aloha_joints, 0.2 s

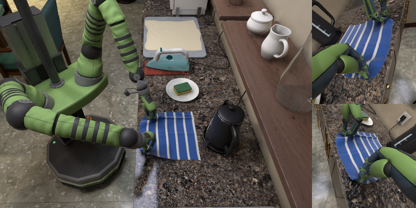R joints 0 61 32 70 -19 51 -62, 694 51 41, 0 -5 -100, 1 100 -5, 0, tips 14 36 146, 23 47 143, 6 50 143. L joints -38 27 -40 130 -127 3 126, 542 213 16, -10 0 -99, -99 1 10, 0, tips 13 -36 146, 22 -41 142, 6 -44 143. Torso joints 480. Camera 1096 -303 991, -45 47 -76, 72 70 1
[-0.655, 0.479, -0.690, 2.262, -2.216, 0.061, 2.201, 0.00, 0.013, -0.036, 0.146, 0.022, -0.041, 0.142, 0.006, -0.044, 0.143, -0.005, 1.059, 0.565, 1.216, -0.331, 0.887, -1.078, 0.00, 0.014, 0.036, 0.146, 0.023, 0.047, 0.143, 0.006, 0.050, 0.143, 0.480]

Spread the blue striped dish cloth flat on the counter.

[-0.670, 0.448, -0.693, 2.282, -2.214, 0.089, 2.190, 0.00, 0.016, -0.050, 0.145, 0.021, -0.038, 0.140, 0.006, -0.041, 0.142, -0.005, 1.057, 0.566, 1.218, -0.331, 0.886, -1.077, 0.00, 0.016, 0.050, 0.145, 0.021, 0.041, 0.140, 0.006, 0.047, 0.141, 0.480]
